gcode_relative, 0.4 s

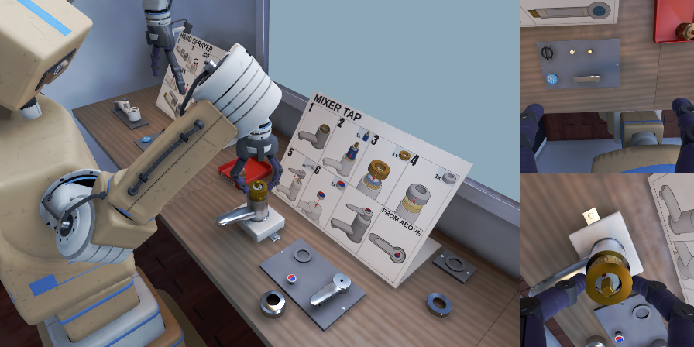R 398 -215 123, 0 0 -100, 89 -46 0, 39, tips 0 -27 145, 0 29 146. L 382 148 271, 0 0 -100, 0 -100 0, 126, tips 0 75 146, 0 -74 147. Base. Camera -17 -727 677, 50 61 -62, 77 -64 0

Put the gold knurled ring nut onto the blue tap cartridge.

T1 G91 G1 X-0.3 Y0.5 Z-5.9 A0.0 B0.0 C0.0 S24.5
